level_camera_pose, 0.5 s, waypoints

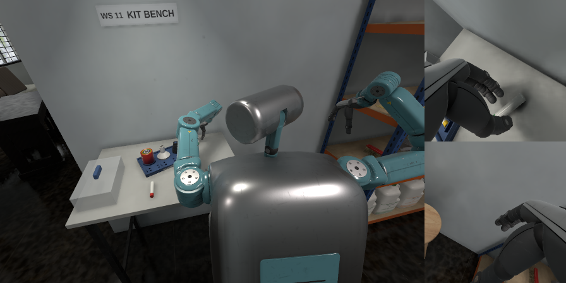R 528 393 722, 0 100 0, -6 0 100, 96, tips 15 -12 123, 21 106 124, 4 106 125. L -110 587 973, 0 100 0, 100 0 4, 32, tips 15 -23 124, 24 -70 126, 7 -70 125. Base. Camera 616, -2 53 85, 100 4 0
R632598430500600500494500600096t500500500i500500500m500500500 L472647493500600500600500504032t500500500i500500500m500500500 B500500500

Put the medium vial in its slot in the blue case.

L472650493500600500600500504032
